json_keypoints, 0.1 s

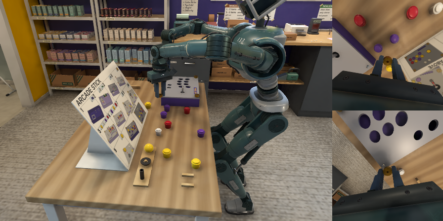R 502 -111 104, 1 0 -100, 35 94 1, 24. L 502 236 102, 0 0 -100, 78 63 0, 24. Base. Camera 377 1232 572, 8 -87 -49, -100 -10 0
{"right": {"points": [500.7, -111.6, 223.6, 494.2, -131.6, 103.5, 509.6, -90.6, 103.8]}, "left": {"points": [502.7, 235.6, 222.1, 519.5, 249.4, 102.0, 485.3, 221.9, 102.1]}, "base": [0.0, 0.0, 0.000]}

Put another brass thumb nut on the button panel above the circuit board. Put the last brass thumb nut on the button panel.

{"right": {"points": [493.5, -118.5, 223.6, 491.2, -128.4, 103.7, 496.8, -108.8, 103.6]}, "left": {"points": [497.9, 189.8, 222.1, 503.3, 198.2, 102.1, 491.7, 181.4, 102.1]}, "base": [0.1, 0.1, 0.000]}
